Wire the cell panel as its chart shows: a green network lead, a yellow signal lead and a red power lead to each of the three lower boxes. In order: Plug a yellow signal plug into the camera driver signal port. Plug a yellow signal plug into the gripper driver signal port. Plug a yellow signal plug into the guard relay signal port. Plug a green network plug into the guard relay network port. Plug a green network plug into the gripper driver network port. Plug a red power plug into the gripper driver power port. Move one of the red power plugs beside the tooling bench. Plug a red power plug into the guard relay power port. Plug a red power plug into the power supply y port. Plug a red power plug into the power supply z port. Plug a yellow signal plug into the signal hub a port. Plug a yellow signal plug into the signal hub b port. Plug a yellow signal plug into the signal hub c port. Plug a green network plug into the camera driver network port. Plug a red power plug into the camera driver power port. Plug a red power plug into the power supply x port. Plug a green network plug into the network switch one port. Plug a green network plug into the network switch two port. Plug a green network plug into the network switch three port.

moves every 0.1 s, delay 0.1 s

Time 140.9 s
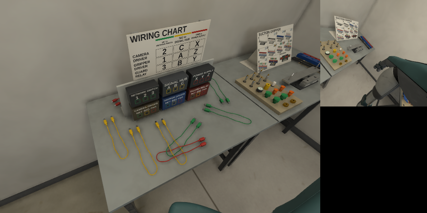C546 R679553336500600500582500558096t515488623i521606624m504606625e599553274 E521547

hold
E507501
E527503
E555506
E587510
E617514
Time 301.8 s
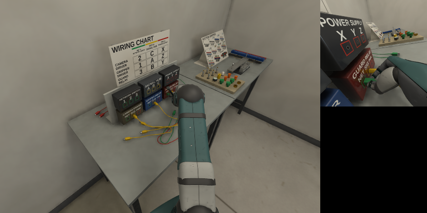C540 R521667470445558560576506565000t515537623i516554625m507545563e528581351 E471541

R500500500
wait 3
Rt506532484i507468481
Rt503516494i503484493
Rt500499500i500501500
Rt500498500i499502500
Rt500496500i499504500
Rt500489500i499512499m500500502
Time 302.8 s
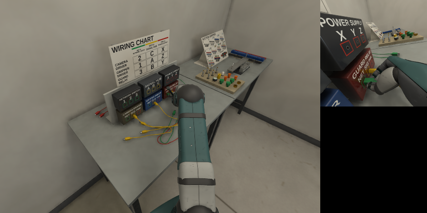C540 R521667470445558560576506565002t514534624i516557626m507545563e528581351 E471541

Rt501488500i499514499m500499507
Rt500493500i499508500m500500505
Rt500499500m499500506
R503497496i499501501m499500502
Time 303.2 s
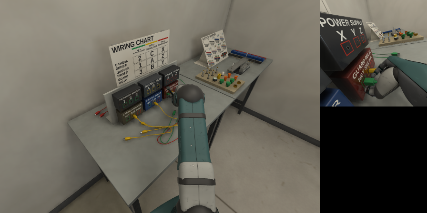C540 R521666470445558560576506565017t515524624i515568625m507544568e528581351 E471541

R506493491500501499500m500500502
R511487486m500500502
R515481482500502499500i500499500
R511474478499500497500m500500502
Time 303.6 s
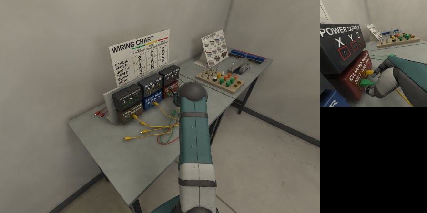C540 R524663466446558561577505564017t515525624i515569626m506544571e529577348 E471541

R502468473498497494500m500500502
R491469470498494491500m500500502
R481475468498491489500
R474481466498489488500m500500501
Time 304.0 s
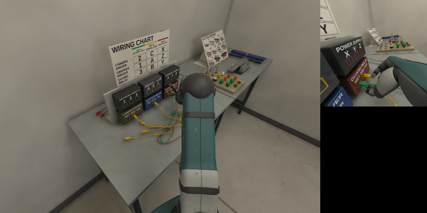C540 R525651454449564557574499568016t515525624i515569626m506544573e530563339 E471541

R471485465498488487500
R470488465499487488500
R468490466499487488500
R467493467499487488500
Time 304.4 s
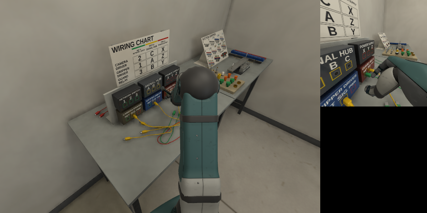C540 R514645439452574548560488579016t515525624i515569626m506543574e526553327 E471541

R466495468499487489500
R467496470499487489500
R468495471499486489500
R470494473499487490500
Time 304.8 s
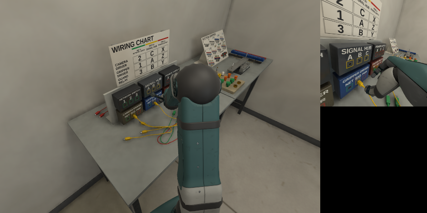C540 R502643426457581539542480589016t515525624i515569626m506543574e523547318 E471541

R473495477500489492500
R479497482500491493500
R485498486500493495500
R491499491
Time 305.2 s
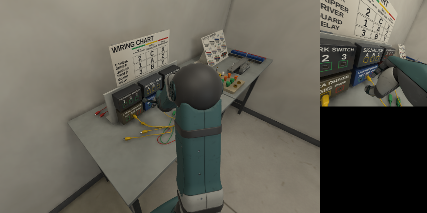C540 R493642417462586533525476594016t515525624i515569626m506543574e521543311 E471541

R495499496
R498500499500499500500
R499500500
hold
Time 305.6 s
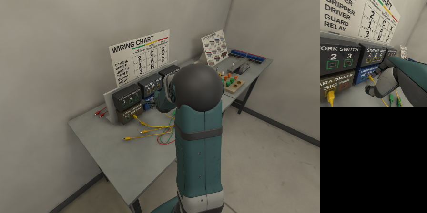C540 R491641415462587532523475594016t515525624i515569626m506543574e520543309 E471541

B500500497
B500500491
B500500483
B500500474
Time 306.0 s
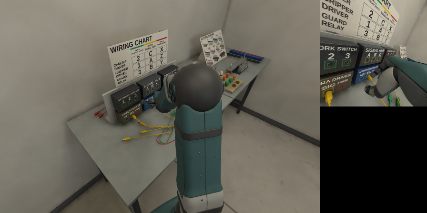C540 R491641415462587532523475594016t515525624i515569626m506543574e520543309 E471541

R501500500 B500500466
B500500458
R501500501500500500500 B500500451
B500500444
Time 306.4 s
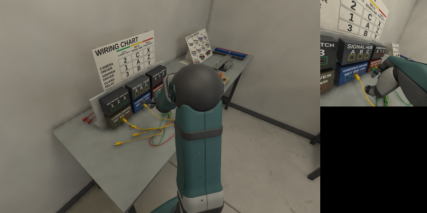C540 R491641415462587532523475594016t515525624i515569626m506543574e519543309 E471541

R501500500 B500500438
B500500433
B500500428
B500500423
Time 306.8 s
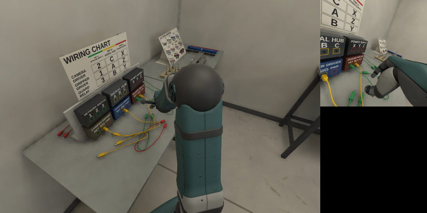C540 R491641415462587532523475594016t515525624i515569626m506543574e519543309 E471541

R501500501 B500500419
B500500416
R501500500 B500500415
B500500414
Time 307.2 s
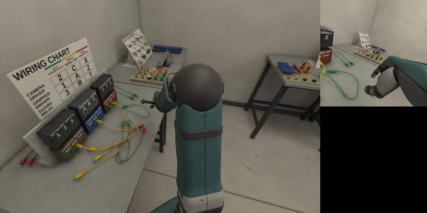C540 R492641415462587532523475594016t515525624i515569626m506543574e519543309 E471541

B500500414
B500500414
B500500415
B500500417
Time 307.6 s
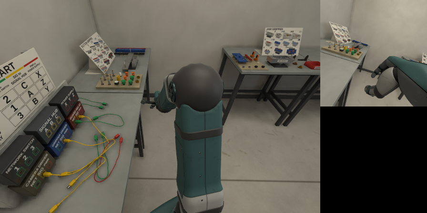C540 R492641415462587532523475594016t515525624i515569626m506543574e519543309 E471541

B500500420
B500500424
B500500429
R500500500 B500500434
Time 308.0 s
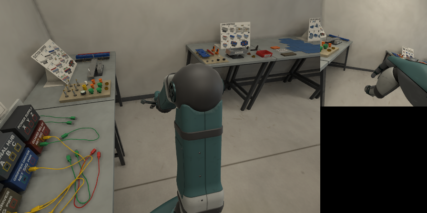C540 R492641415462587532523475594016t515525624i515569626m506543574e519543309 E471541

B500500440
B500500446
R500500500 B500500453
B500500461
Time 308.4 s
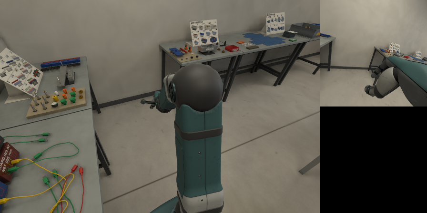C540 R491641415462587532523475594016t515525624i515569626m506543574e519543309 E471541

B500500469
B500500477
R500500499 B500500485
R499500499
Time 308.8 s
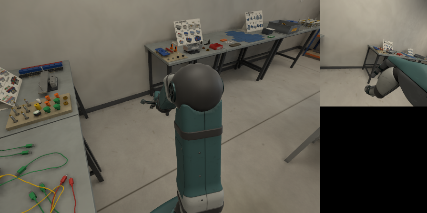C540 R491641415462587532523475594016t515525624i515569626m506543574e520543309 E471541

B507500499
B520500500
B535500500
B548500501
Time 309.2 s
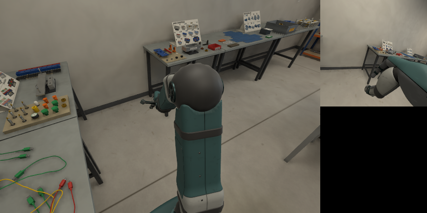C540 R491641415462587532523475594016t515525624i515569626m506543574e521543308 E471541

B557500501
B561500500
R500500501 B560500500
B555500500
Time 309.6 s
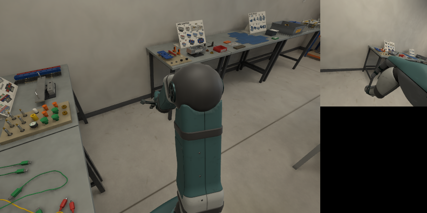C540 R491641415462587532523475594016t515525624i515569626m506543574e522543306 E471541

B546500500
B534500500
B518500500
hold
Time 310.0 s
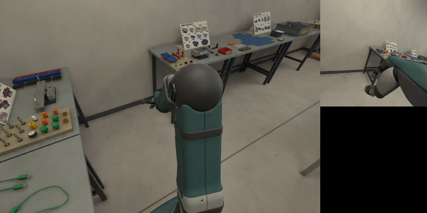C540 R491642415462587532523475594016t515525624i515569626m506543574e521543308 E471541

hold
hold
hold
hold
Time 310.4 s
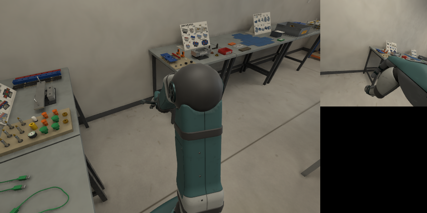C540 R491641415462587532523475594016t515525624i515569626m506543574e520543309 E471541

hold
E502501
E516501
E540502
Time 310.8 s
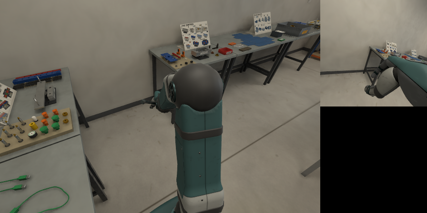C540 R492641415462587532523475594016t515525624i515569626m506543574e521543309 E472541

E572504
E604506
E631507
E650508
